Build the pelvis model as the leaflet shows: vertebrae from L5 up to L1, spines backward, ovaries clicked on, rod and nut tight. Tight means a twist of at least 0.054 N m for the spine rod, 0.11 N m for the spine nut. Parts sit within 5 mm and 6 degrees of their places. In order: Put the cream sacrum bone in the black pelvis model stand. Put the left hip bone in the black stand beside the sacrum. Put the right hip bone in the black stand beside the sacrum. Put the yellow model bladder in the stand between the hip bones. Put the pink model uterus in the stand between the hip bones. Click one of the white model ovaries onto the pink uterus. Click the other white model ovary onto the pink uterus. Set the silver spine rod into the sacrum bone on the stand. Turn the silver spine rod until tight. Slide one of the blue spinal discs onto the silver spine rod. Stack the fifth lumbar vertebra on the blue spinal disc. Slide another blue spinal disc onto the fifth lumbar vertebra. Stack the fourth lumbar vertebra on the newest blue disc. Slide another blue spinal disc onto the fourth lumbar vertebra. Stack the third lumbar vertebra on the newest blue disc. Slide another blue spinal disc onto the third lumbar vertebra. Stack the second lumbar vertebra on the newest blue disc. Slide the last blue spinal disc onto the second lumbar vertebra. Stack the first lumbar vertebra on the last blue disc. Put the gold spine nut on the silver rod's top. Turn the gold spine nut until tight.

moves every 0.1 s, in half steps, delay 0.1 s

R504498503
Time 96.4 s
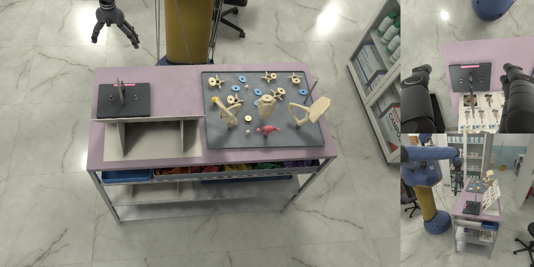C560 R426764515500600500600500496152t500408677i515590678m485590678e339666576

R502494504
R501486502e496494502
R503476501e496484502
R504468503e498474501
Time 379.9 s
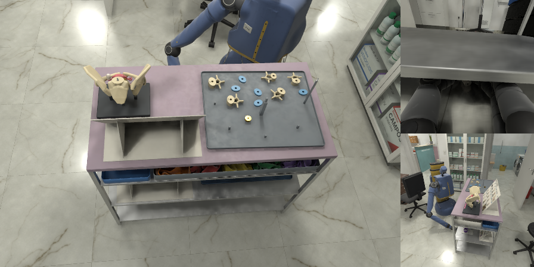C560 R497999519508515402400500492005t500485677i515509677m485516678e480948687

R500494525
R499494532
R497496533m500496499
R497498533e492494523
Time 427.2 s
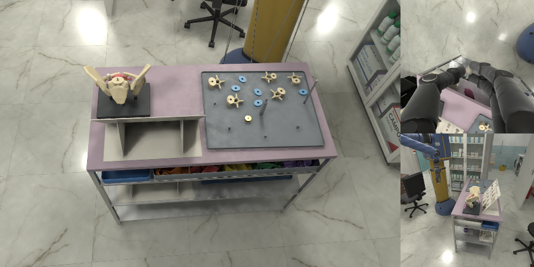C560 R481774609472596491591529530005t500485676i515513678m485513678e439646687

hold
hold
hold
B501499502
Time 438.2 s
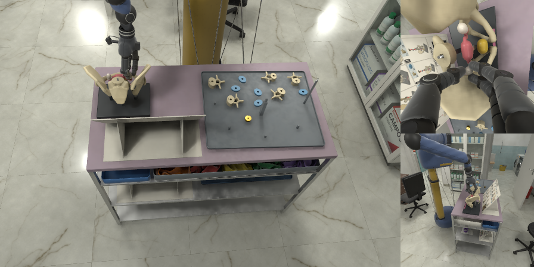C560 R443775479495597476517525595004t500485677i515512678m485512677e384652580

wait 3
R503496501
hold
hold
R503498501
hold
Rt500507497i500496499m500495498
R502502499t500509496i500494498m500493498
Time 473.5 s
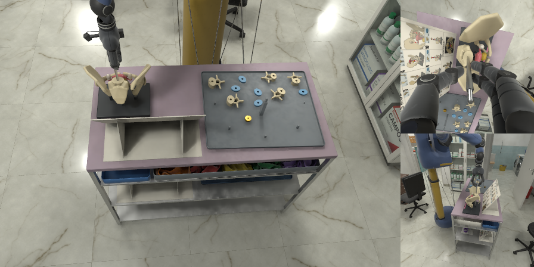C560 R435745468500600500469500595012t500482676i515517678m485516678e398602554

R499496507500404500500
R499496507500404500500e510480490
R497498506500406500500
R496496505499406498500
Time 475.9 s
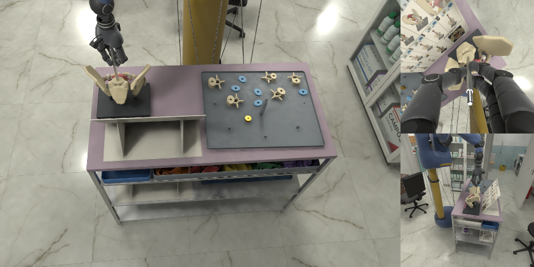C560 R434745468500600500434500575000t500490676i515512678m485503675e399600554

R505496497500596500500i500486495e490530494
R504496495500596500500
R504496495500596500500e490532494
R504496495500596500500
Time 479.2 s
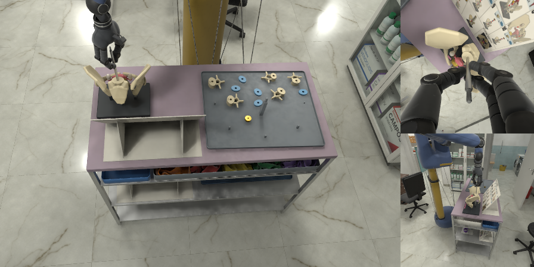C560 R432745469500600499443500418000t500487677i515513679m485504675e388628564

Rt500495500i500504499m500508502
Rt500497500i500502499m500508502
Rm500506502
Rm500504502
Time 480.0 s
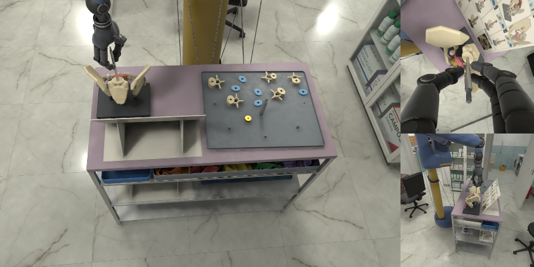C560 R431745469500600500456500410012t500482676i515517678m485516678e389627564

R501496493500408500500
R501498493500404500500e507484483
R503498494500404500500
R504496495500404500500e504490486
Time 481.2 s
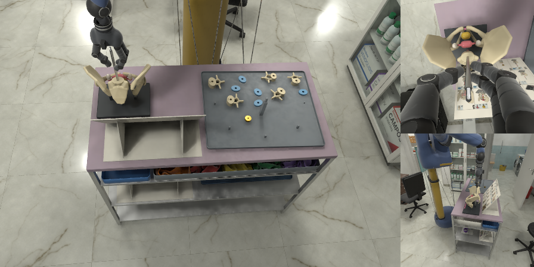C560 R432745466500600500600500510012t500482676i515517678m485516678e393614557

R508498502500400500500e508482485
R508498502500402500500
R506496503498404501500e507484492
R507496505498402501500
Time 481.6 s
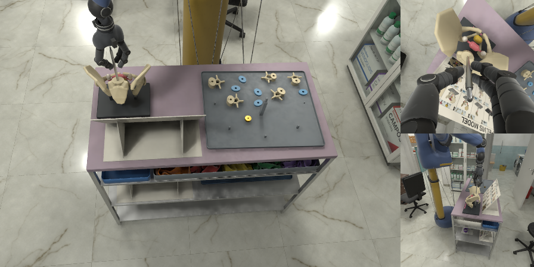C560 R434745466500600501567500574012t500482676i515517678m485516678e395609555

R506494508500400500500e507482492
R506496508500402500500e507482492
R504498507499404498500e510482490
R502498508500404500500e510482490
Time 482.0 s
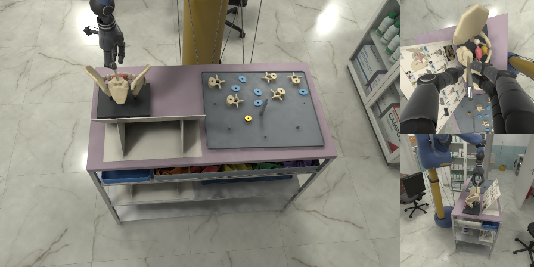C560 R435745467499600500499500600012t500482676i515517678m485516678e397604555

R502498508500404500500e509482491
R502498508500404500500e510480490
R499498507500404500500e510480490
R497496506500404500500
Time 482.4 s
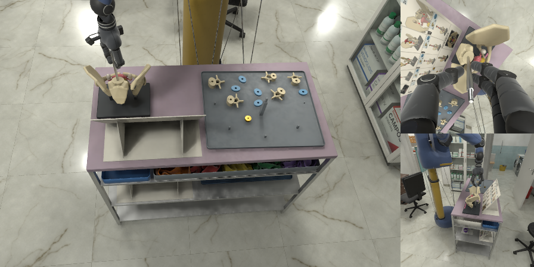C560 R435745468499600500433499574012t500482676i515517678m485516678e399599554

R497496506500404500500
R497498504499406498500e511484487
R496498502500406500500
R496498502500416500500e510488485
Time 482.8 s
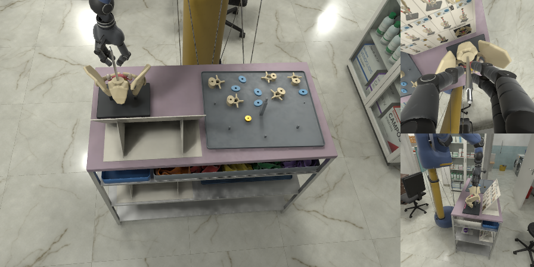C560 R434745469500600500401500512012t500482676i515517678m485516678e403593552

R499498503500430500500t500502500i500498500m500498500
R501498502500456500500t500505500i500495500m500495500
R501496502500484500500
Rt500505500i500495500m500495500
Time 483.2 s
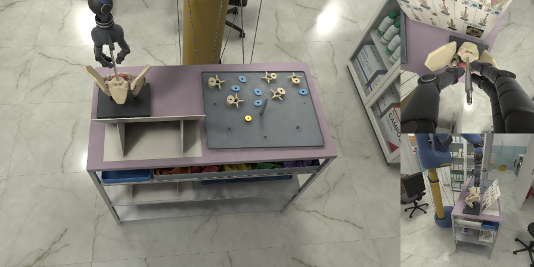C560 R433745469499600500405500470006t500485676i515514678m485514678e404590551

Rt500505500i500495500m500495500
R503498501500500500500t500499500i500499500m500495500
Rt500504498i500497498m500498499
Rt500509495i500493496m500495497
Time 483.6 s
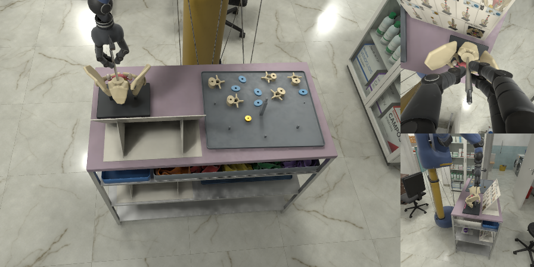C560 R433745469500600500405500469001t500487677i515512679m485509678e404590551

R502498504500502500500t500515493i500489495m500492495
R504496503500522500500
R504496503500548500500i500489496m500496498e489520501
R504496500500570500500
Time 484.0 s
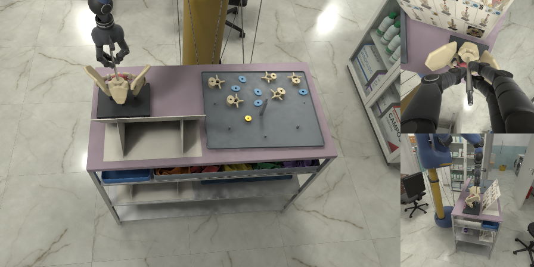C560 R433745469500600500402500481000t500490675i515511677m485503675e403592552

R504496500500586500500t500511495e485530501
R506498499500594500500m500497499
R506498499500596500500e484532499
R506496499500598500500
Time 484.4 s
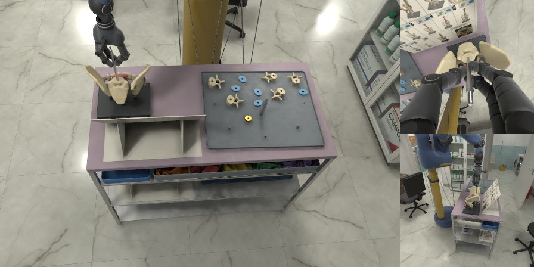C560 R434746469500600500410500543000t500490675i515511678m485503675e400597553

R506496499501598502500e487532498
R506496499501596502500
R505496497500596500500
R505496497500596500500e487532498
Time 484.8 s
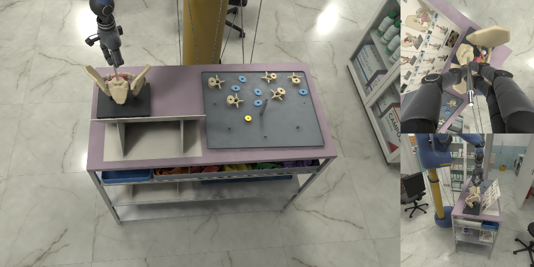C560 R434745467500600500462500592000t500490675i515511678m485503675e398602555

R505496497500596500500
R505496497500596500500i500488495
R505496497500596500500e490530494
R504496495500600500500
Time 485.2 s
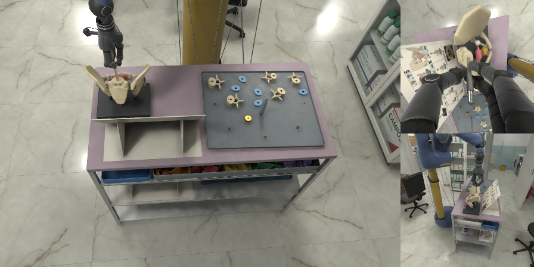C560 R433745467500600500532500595000t500490676i515511678m485503675e395608556

R503496496500600500500e491532496
R503498496500602500500
R503498496500600500500e490532498
R501496497500602500500
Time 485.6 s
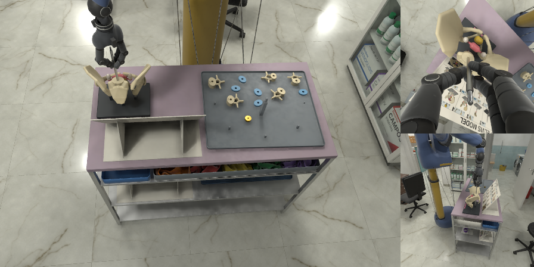C560 R432746466500600500588500547000t500490676i515511678m485503675e393613557

R499498498500600500500
R499498498500602500500e493526499
R499496498500600500500
R502496499500596500500e492528502
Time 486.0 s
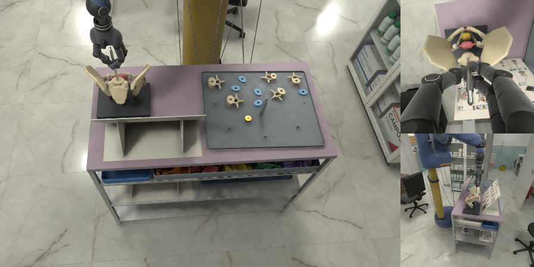C560 R431746467500600500597500474000t500490676i515511678m485503675e392618559

R500496500498596501500
R500498500498596501500
R500498500500598500500e494526501
R501498502500596500500
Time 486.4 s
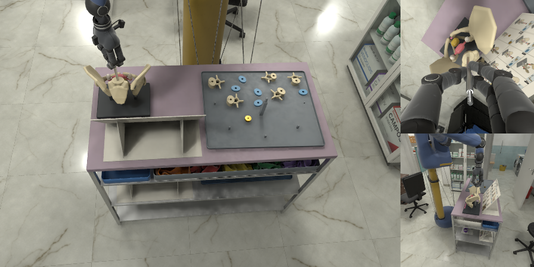C560 R431746468500600500555500417000t500490676i515510678m485503675e390622561

R501498502500596500500e496524500
R504498503500598500500
R504498503500598500500e496524500
R502498504501588502500
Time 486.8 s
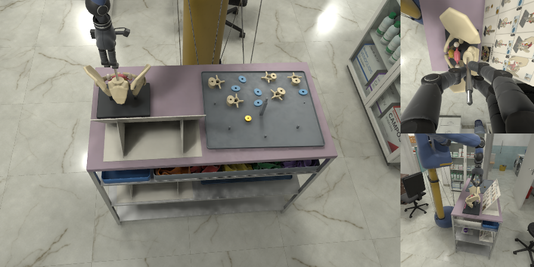C560 R432746469501600500486500401000t500489676i515510678m485502675e389626563

R504498503501574502500
R504498503500548500500e497514499
R501498502500522500500
hold
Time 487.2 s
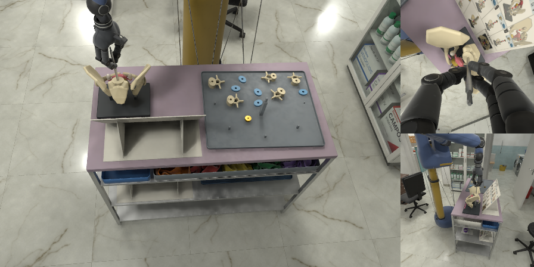C560 R432746469501600500443500418000t500489676i515510678m485502675e388629564

hold
Rt500509496i500492497m500498499
Rt500502499i500498499m500499500
Rt500499500i500501500m500501500
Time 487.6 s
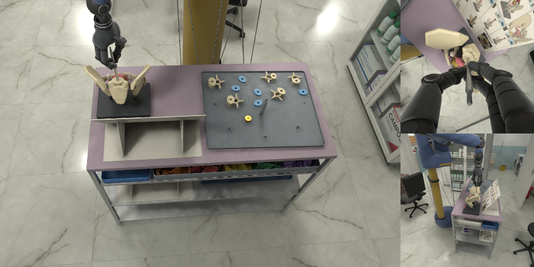C560 R432746469500600500442500418000t500489676i515510678m485503675e388629563

Rt500498500i500502500m500503500
Rt500497500i500503500m500504500
Rt500496500i500504500m500505500
Ri500504500
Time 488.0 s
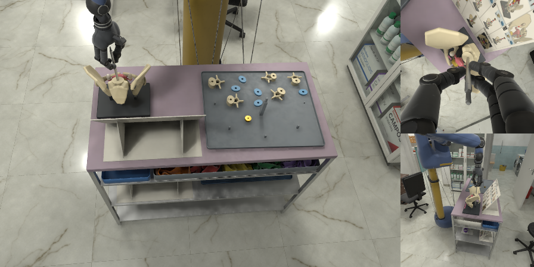C560 R432746469500600500443500418001t500486676i515513678m485505675e388629563

Rt500499500
R504496503498494501500t500499500i500501500m500505502
R503496501498472501500m500506502
R502498499500446500500t500499500m500507502
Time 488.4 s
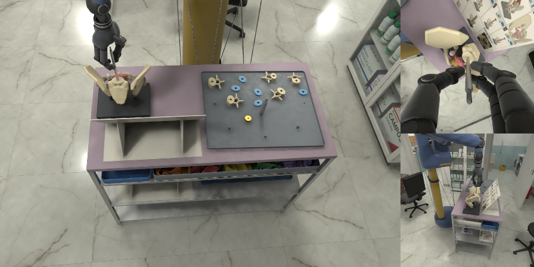C560 R432746469500600499446500416007t500483676i515516678m485510676e388628564

R500498496500422500500m500505502e504490486
R500496496500410500500
R500496496500406500500e506488486
R503498496500404500500
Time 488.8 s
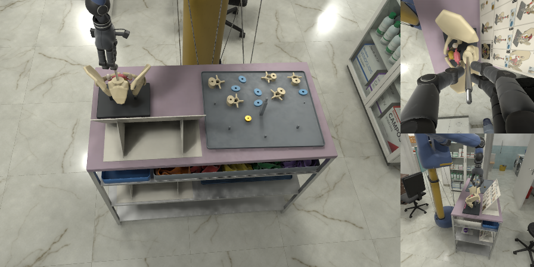C560 R431746468500600500511500401011t500483676i515516678m485516678e389624562

R504498495500402500500e505488484
R506496494500402500500
R506496494500404500500
R504496495498404501500m500501500e508484485
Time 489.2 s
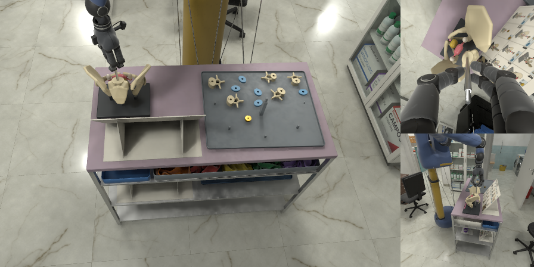C560 R431746467500600500574500433011t500483676i515516678m485516678e391620560

R507496496498404501500
R508496498500404500500e507488483
R508496498500404500500e507488483
R509498500500402500500e508484485
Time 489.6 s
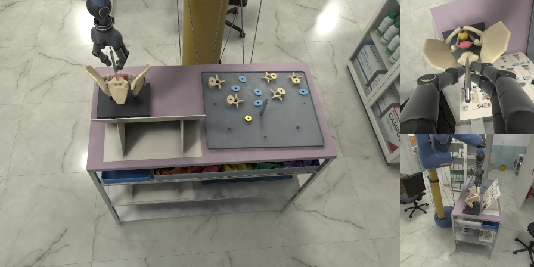C560 R432745466500600500600500499011t500483676i515516678m485517678e392616558

R510498502500400500500e508482485
R509498504500402500500e509482486
R508496502500398500500e509480486
R507496505500398500500
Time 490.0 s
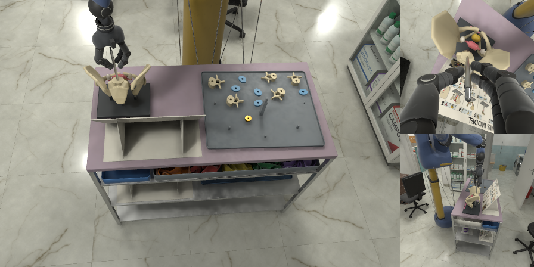C560 R434745466500600501573500568011t500483676i515516678m485517678e394611556

R507496505500400500500e508482489
R507498505500400500500e508482489
R506498506499404498500e509482491
R504498507499404498500e508482494
